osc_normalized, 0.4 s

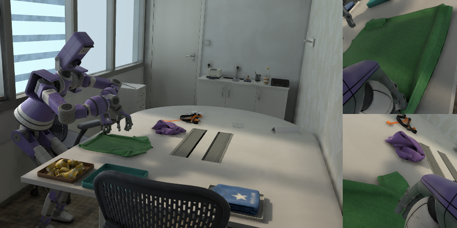R 534 -43 110, -4 -5 -100, 55 83 -6, 32, tips 15 24 124, 21 70 125, 4 70 125, -13 70 122. L 349 85 21, -10 10 -99, -71 69 14, 0, tips 13 -59 118, 22 -49 125, 4 -41 121, -12 -47 121. Base. Camera 1306 -2013 782, -22 94 -26, 97 24 6

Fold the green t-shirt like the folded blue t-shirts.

[0.257, 0.377, -0.059, 0.032, -0.014, 0.068, 0.35, 0.000, 0.000, 0.000, 0.000, 0.000, 0.000, 0.000, 0.000, 0.000, 0.000, 0.000, 0.000, 0.000, 0.000, 0.000, 0.000, 0.000, 0.000, 1.00, 0.000, 0.000, 0.000, 0.000, 0.000, 0.000, 0.000, 0.000, 0.000, 0.000, 0.000, 0.000, 0.000, 0.000, 0.000]
